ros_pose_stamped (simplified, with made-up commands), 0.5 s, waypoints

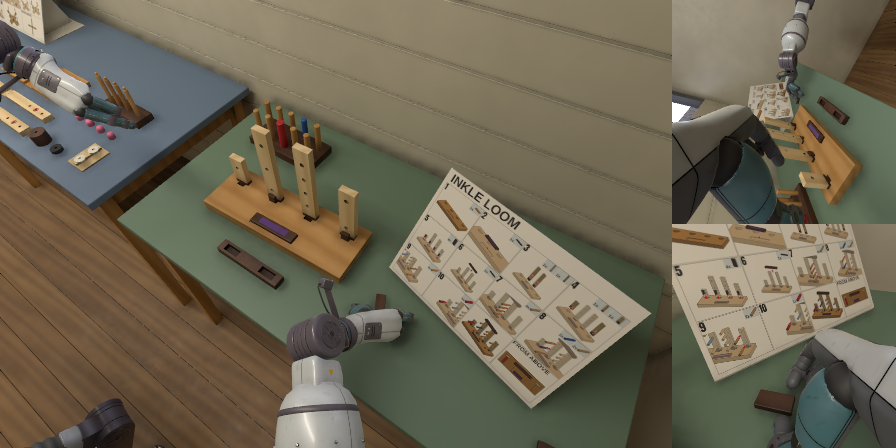R 842 -230 780, 44 38 -81, 65 -76 0, 24, tips 24 27 133, 25 89 135, 9 54 93. L 612 429 1080, 58 0 -81, -14 98 -10, 37, tips 21 -19 153, 21 -97 155, 9 -54 93. Base. Camera 545 -456 1637, 36 46 -81, 76 -65 -3
right_pose: {position: {x: 0.8421, y: -0.2305, z: 0.7801}, orientation: {x: -0.893, y: -0.328, z: -0.287, w: 0.108}}
right_gripper: {position: 0.0240}
right_thumb: {thumb_x: 0.0239, thumb_y: 0.0272, thumb_z: 0.1330}
right_index: {index_x: 0.0250, index_y: 0.0888, index_z: 0.1349}
right_middle: {middle_x: 0.0088, middle_y: 0.0543, middle_z: 0.0929}
left_pose: {position: {x: 0.6121, y: 0.4288, z: 1.0802}, orientation: {x: -0.084, y: 0.949, z: -0.025, w: 0.303}}
left_gripper: {position: 0.0365}
left_thumb: {thumb_x: 0.0212, thumb_y: -0.0189, thumb_z: 0.1534}
left_index: {index_x: 0.0214, index_y: -0.0973, index_z: 0.1548}
left_middle: {middle_x: 0.0086, middle_y: -0.0543, middle_z: 0.0928}
base: {forward: 0.0000, left: 0.0000, turn_left: 0.000}

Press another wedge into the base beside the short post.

right_pose: {position: {x: 0.8419, y: -0.2305, z: 0.7796}, orientation: {x: -0.894, y: -0.328, z: -0.286, w: 0.109}}
right_gripper: {position: 0.0172}
right_thumb: {thumb_x: 0.0238, thumb_y: 0.0322, thumb_z: 0.1330}
right_index: {index_x: 0.0250, index_y: 0.0845, index_z: 0.1350}
right_middle: {middle_x: 0.0084, middle_y: 0.0545, middle_z: 0.0925}
left_pose: {position: {x: 0.6124, y: 0.4287, z: 1.0799}, orientation: {x: -0.084, y: 0.949, z: -0.025, w: 0.303}}
left_thumb: {thumb_x: 0.0212, thumb_y: -0.0190, thumb_z: 0.1534}
left_index: {index_x: 0.0214, index_y: -0.0972, index_z: 0.1548}
left_middle: {middle_x: 0.0086, middle_y: -0.0545, middle_z: 0.0925}
